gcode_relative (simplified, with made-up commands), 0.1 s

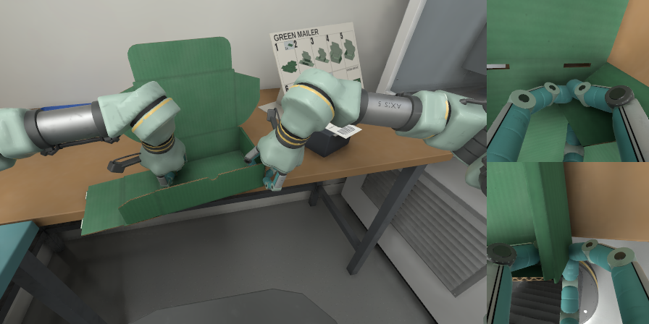R 501 -130 33, 32 19 -93, -39 -86 -31, 7, tips 0 -17 143, 6 5 142, -7 7 140. L 561 95 19, 40 8 -91, 57 76 31, 0, tips 0 6 144, -2 -3 141, -14 5 147. Base. Camera 111 -14 402, 77 -13 -63, -17 -99 0

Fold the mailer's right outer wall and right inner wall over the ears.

T1 G91 G1 X0.0 Y0.0 Z0.0 A0.0 B0.0 C0.0 S0.0
T1 M100 (thumb) 0.0 1.5 -0.8
T2 G91 G1 X-0.4 Y0.3 Z1.5 A0.0 B-0.1 C-0.2 S0.0
T2 M100 (thumb) 0.0 13.2 5.5
T2 M100 (index) 13.7 -8.3 8.1
T2 M100 (middle) -14.9 -8.3 10.0
